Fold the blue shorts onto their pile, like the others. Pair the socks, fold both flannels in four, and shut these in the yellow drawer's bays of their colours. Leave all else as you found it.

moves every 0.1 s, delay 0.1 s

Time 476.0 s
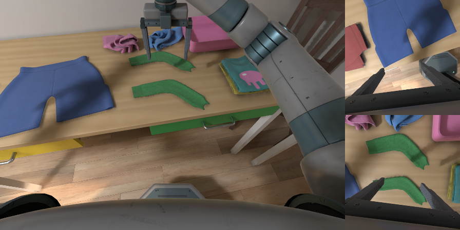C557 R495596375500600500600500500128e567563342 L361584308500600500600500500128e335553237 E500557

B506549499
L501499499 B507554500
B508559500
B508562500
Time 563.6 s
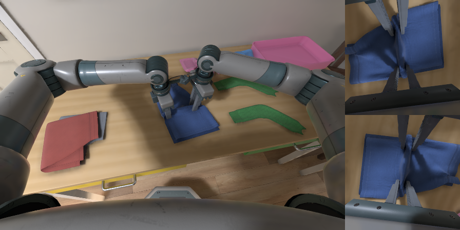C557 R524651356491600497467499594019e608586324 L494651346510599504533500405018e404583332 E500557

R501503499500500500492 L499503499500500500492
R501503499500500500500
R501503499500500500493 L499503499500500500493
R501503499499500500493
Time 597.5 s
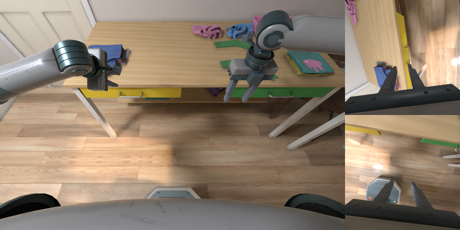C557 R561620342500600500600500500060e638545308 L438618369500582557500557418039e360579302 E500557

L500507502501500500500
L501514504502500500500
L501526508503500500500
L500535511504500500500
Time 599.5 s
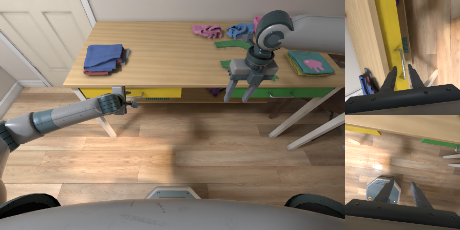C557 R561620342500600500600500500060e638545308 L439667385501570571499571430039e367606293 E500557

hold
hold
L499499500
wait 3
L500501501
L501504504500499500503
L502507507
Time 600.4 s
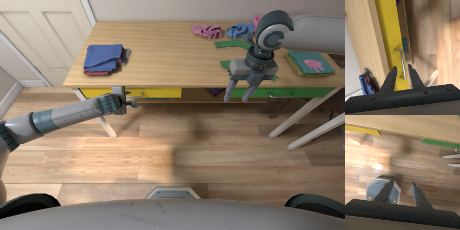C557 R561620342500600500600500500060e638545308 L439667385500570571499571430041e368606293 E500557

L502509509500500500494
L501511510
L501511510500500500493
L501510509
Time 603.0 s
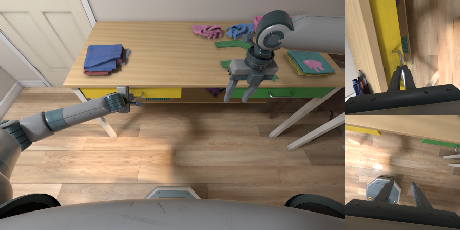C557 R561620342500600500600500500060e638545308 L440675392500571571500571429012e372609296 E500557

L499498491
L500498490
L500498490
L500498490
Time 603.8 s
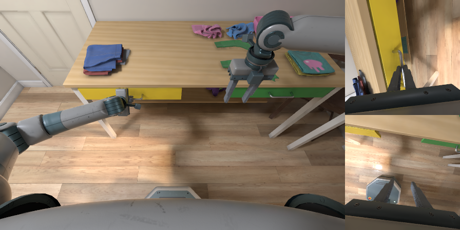C557 R561620341500600500600500500060e638545307 L440675387500571571500571429012e371610293 E500557

hold
hold
hold
L499499496
L499499491
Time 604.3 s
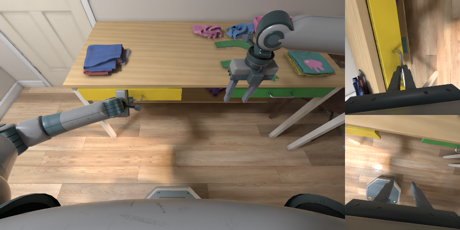C557 R561620341500600500600500500060e638545307 L440675386500570571500571430012e370610292 E500557

L499499486500502501500
L499499479
L499499474
L499499471
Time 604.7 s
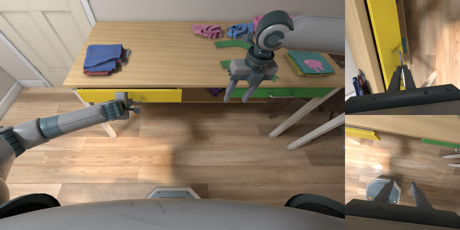C557 R561620341500600500600500500060e638545307 L440675381500570571500571430012e368610289 E500557

L499499470
L499499471
L498499471
L498499471
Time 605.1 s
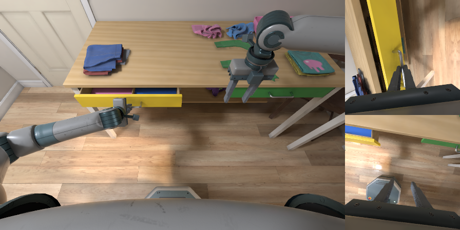C557 R561620341500600500600500500060e638545307 L440675371501570571500571430012e366611285 E500557

L498499471
L498499471
L498499471
L497499471
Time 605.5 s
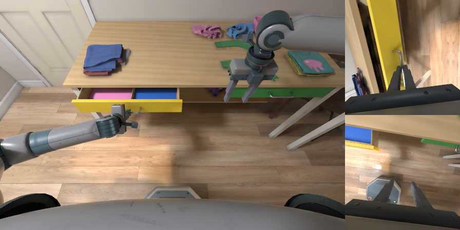C557 R561620341500600500600500500060e638545307 L440675362501570571500571430012e363612280 E500557

L497499470
L497499470
L497499471
L497499471
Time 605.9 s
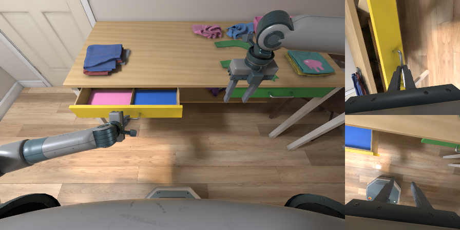C557 R561620341500600500600500500060e638545307 L440675352501570571500571430012e361613275 E500557

L496499471
L496499473
L496499476
L496499481
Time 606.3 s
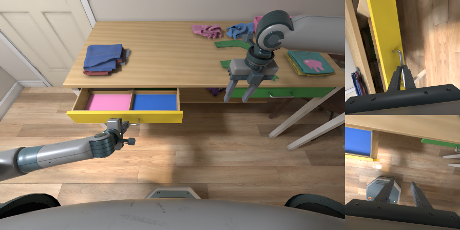C557 R561620342500600500600500500060e638545308 L440675344501570571500571430012e359613270 E500557

L496499486500501501500
L496499491
hold
hold
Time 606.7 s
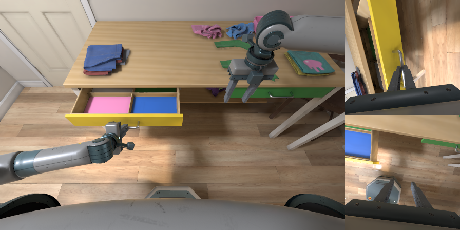C557 R561620342500600500600500500060e638545308 L440675341502570571500571430012e359613269 E500557

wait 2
L496499495
L496499492
L496499490
L496499490
L496499490
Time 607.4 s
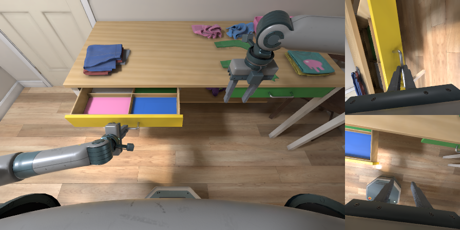C557 R561620342500600500600500500060e638545308 L440675339502570571500571430012e358614267 E500557

L496499490
L496499489
L496499489
L496499489
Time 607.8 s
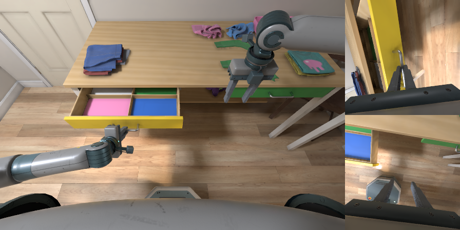C557 R561620342500600500600500500060e638545308 L440675337502570571500571430012e358614266 E500557

L496499490
L496499490
L496499490
L496499490
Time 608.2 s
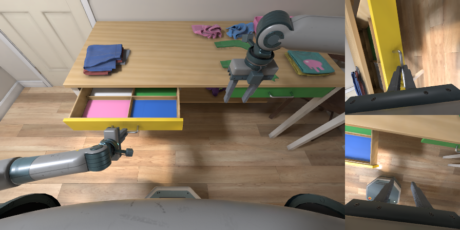C557 R561620342500600500600500500060e638545308 L440675334502570571500571430012e357614265 E500557

L496499490
L496499490
L496499490499500503500
L496499490
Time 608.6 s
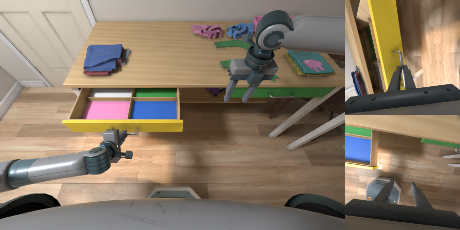C557 R561620342500600500600500500060e638545308 L440675332502570571500571430012e357614263 E500557

L495499490
L495499489
L495500489
L495500489
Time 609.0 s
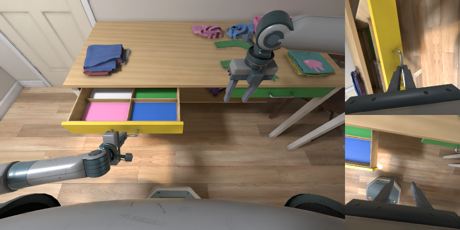C557 R561620342500600500600500500060e638545308 L440675330502571571500571429012e357615262 E500557

L496500490
L496500490
L496500490
L496500490
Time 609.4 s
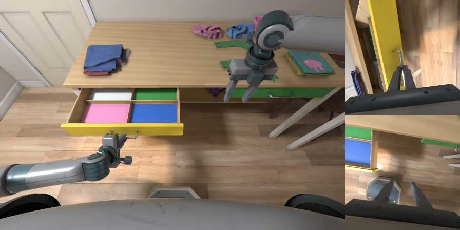C557 R561620342500600500600500500060e638545308 L440675327502570571500571430012e357615261 E500557

L496500490
L495500490
L495500489
L495500489
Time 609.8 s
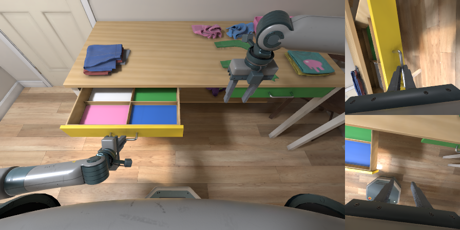C557 R561620342500600500600500500060e638545308 L440675325502570571500571430012e357615259 E500557

L495500490
L495499490
L495499490
L495499489
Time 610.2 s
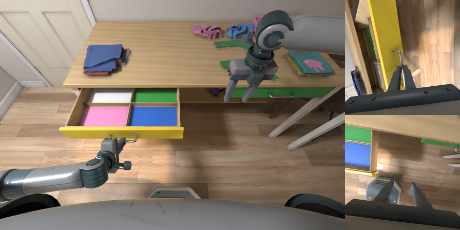C557 R560620342500600500600500500060e638545308 L440675322502570571500571429012e356615258 E500557

L495499489e499499500
L496499489e499499500
L496500490
L496500490
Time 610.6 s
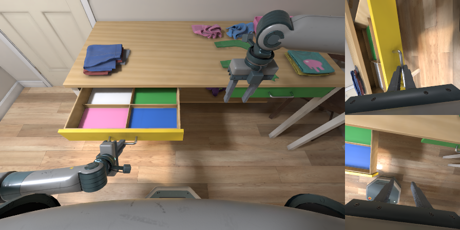C557 R561620342500600500600500500060e638545308 L440675320502571571500571429012e356615257 E500557

L496500489
L496500489
L496500490
L496500490
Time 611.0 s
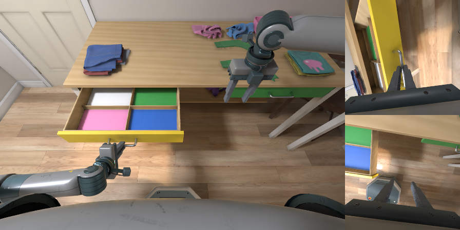C557 R561620342500600500600500500060e638545308 L440675317502570571500571430012e356616256 E500557

L496500489
L496500489
L496500489
L496500490
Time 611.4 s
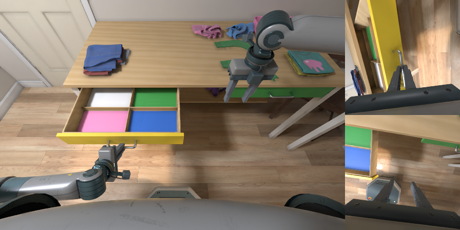C557 R561620342500600500600500500060e638545308 L440675315502570571500571430012e356616254 E500557

L496499490
L496499490
L496499489500500503500
L496499489
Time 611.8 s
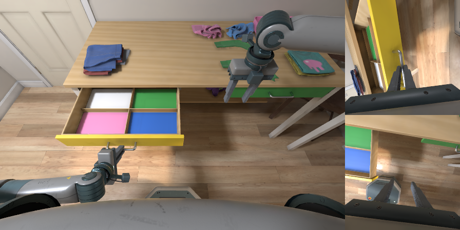C557 R561620342500600500600500500060e638545308 L440675312502571571500571429012e356616253 E500557

L496499489
L496499490
L496499490
L496499490
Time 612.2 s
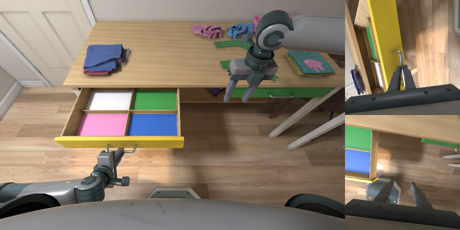C557 R561620342500600500600500500060e638545308 L440675310501570571500571430012e356617251 E500557

L496498490
L496499490
L496499491
hold
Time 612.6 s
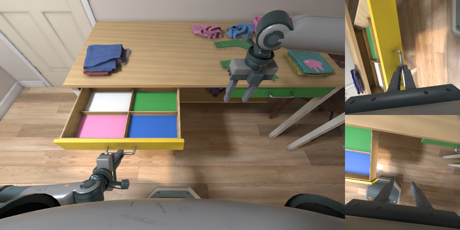C557 R561620342500600500600500500060e638545308 L440675307501570571500571430012e356617250 E500557

hold
hold
L500499499500500500500
hold
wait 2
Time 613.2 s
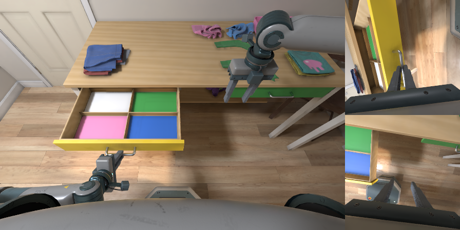C557 R561620342500600500600500500060e638545308 L440675307501570571500571430012e356617250 E500557

L500499499
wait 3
L500499499500500500518
hold
hold
